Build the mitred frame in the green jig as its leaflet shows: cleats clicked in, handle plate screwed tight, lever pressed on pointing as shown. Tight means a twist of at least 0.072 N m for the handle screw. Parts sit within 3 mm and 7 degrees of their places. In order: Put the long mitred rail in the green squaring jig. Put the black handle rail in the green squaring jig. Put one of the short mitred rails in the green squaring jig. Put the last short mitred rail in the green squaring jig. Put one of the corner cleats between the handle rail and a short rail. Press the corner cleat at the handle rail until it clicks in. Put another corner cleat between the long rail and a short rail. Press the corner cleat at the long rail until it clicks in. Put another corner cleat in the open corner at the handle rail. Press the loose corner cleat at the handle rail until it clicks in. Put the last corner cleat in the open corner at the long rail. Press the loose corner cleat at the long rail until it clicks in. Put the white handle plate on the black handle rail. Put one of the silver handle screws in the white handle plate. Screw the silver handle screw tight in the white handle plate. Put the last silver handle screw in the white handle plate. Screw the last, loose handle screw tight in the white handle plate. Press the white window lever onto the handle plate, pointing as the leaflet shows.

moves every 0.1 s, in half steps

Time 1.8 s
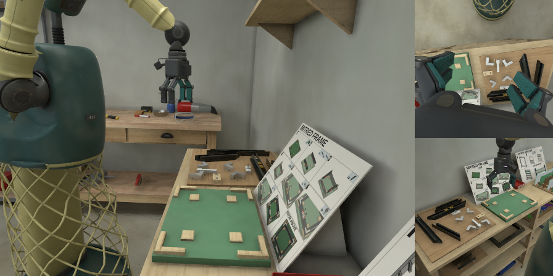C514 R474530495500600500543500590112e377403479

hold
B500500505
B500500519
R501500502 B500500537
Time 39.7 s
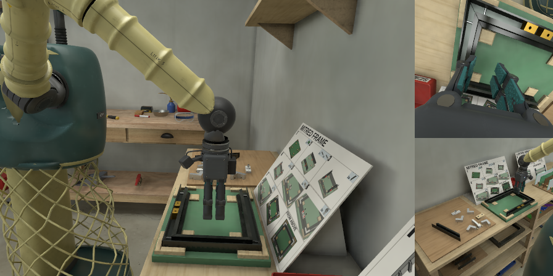C514 R507584401500600501502499600042e412452400

R509494628500492500500e537470555
R509498628500494500500e539476559
R509498626500494500504e539478561
R507498628500492500500e541480563
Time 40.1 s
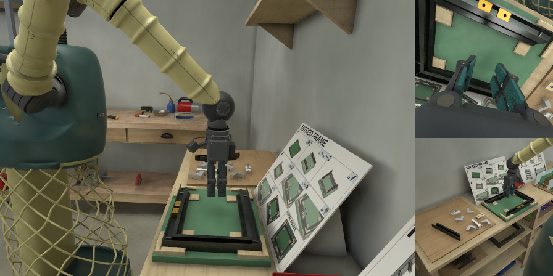C514 R509583429501600500497500600042e421446414

R507498626500492500500e539484563
R507500628502492502497
R507500630502492500500
R507498626502494500500
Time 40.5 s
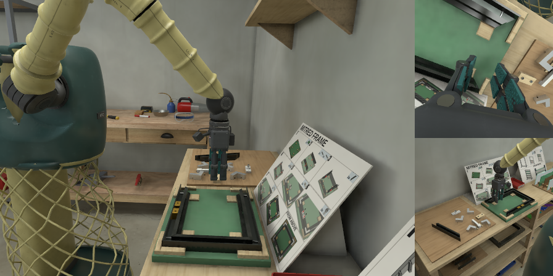C514 R511583461500600500490500599043e430442430

R507498626502494500500e538492571
R507498626502492500500e536498569
R507502624500492500500e534500573
R507502626500492500500e535502577
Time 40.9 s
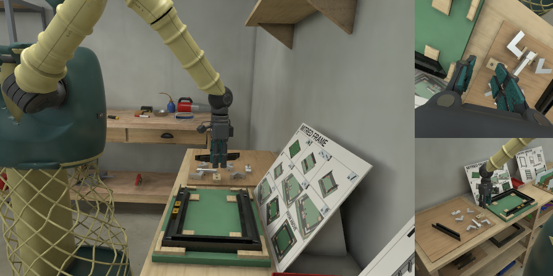C514 R513583485500600500485500599043e438440447

R507498626502492500500e531502578
R505498628502494500500e529504580
R505502628502494500504e529508580
R507502626502492500500e527512580
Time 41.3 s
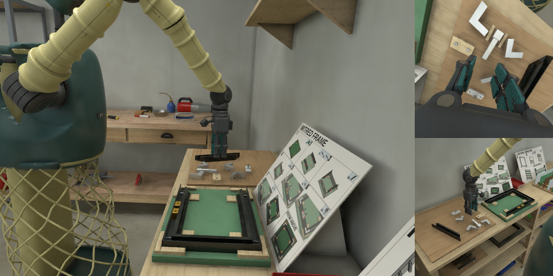C514 R514583513500600500480500598043e445441466

R509502628500492500500e525516580
R509500624500492500497e523518578
R504504620502494500500e521520579
R505518604502496498500e522526572
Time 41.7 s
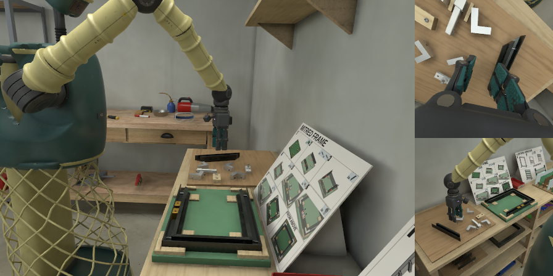C514 R516583544499600500474500597044e451445484

R505532586502496498500
R503534554
R502526528
R501512510
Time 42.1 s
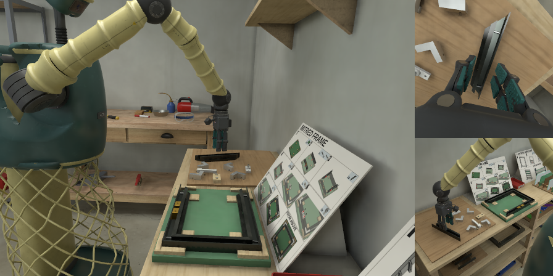C514 R518590558500600500472500596044e455451495

R498504502500500500500
R500500500
hold
hold
